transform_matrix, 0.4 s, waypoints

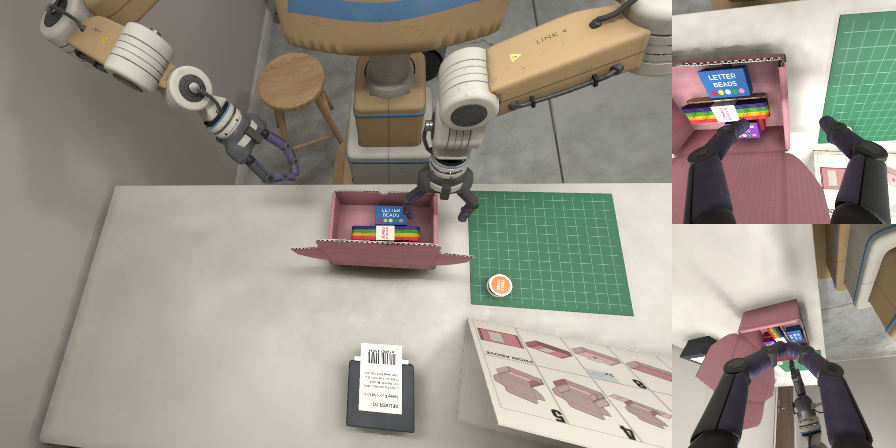R 342 -187 970, 19 52 -83, -94 35 1, 0, tips 0 -4 146, 0 7 147. L 398 103 902, 21 -1 -98, 3 100 0, 82, tips 0 50 146, 0 -49 147. Base. Camera 659 20 1573, -33 -16 -93, -8 99 -15
right matrix: -0.295 -0.936 0.191 0.342 -0.776 0.351 0.524 -0.187 -0.558 0.006 -0.830 0.970; gripper: 0.000; thumb: 0.000 -0.004 0.146; index: 0.000 0.007 0.147
left matrix: -0.977 0.032 0.210 0.398 0.031 0.999 -0.008 0.103 -0.210 -0.001 -0.978 0.902; gripper: 0.082; thumb: 0.000 0.050 0.146; index: 0.000 -0.049 0.147
base: 0.000 0.000 0.000

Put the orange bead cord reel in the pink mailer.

right thumb: 0.000 0.007 0.140; index: 0.000 -0.012 0.138
left matrix: -0.966 0.158 0.204 0.496 0.156 0.987 -0.026 0.234 -0.205 0.007 -0.979 0.874; index: 0.000 -0.050 0.147
